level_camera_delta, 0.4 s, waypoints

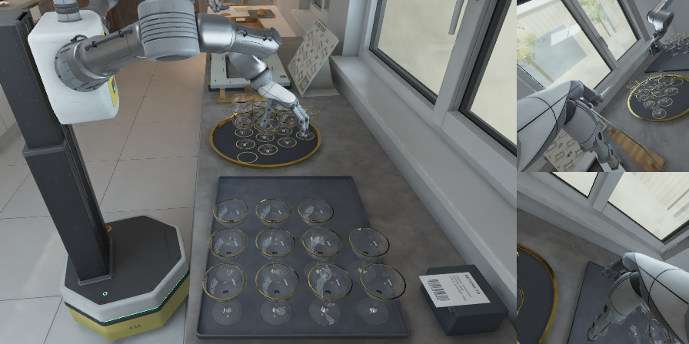R 75 509 950, -1 100 0, 97 1 -26, 104, tips 9 -10 133, 25 108 136, 7 113 135, -11 113 131. L -227 319 1595, 29 95 -13, -87 31 38, 104, tips 9 10 133, 25 -112 135, 6 -113 135, -11 -113 131. Base. Camera 704, 0 58 81, 100 0 0

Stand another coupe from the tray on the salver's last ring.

R542495343499523500500t500500500i500505498m500500500r500500500 L500500499500500500500i500500500m500500500 B500500500
